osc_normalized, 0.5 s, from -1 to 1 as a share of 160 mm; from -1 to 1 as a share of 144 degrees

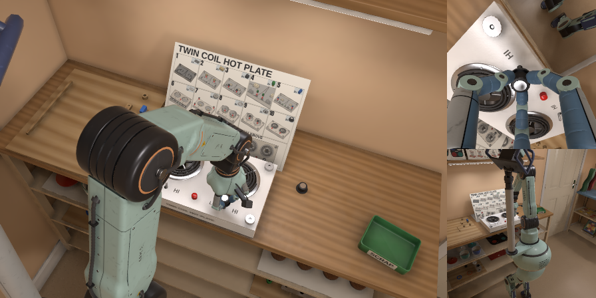R 322 -80 116, 1 0 -100, -39 92 0, 20, tips 0 -19 145, 14 8 144, -17 11 146. Base. Camera -177 -218 1030, 57 17 -80, 35 -94 5

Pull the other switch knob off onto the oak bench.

[0.061, -0.248, -0.002, -0.001, 0.002, 0.000, 0.92, 0.000, 0.000, 0.000, 0.000, 0.000, 0.000, 0.000, -0.007, 0.000, 0.000, 0.000, 0.000]
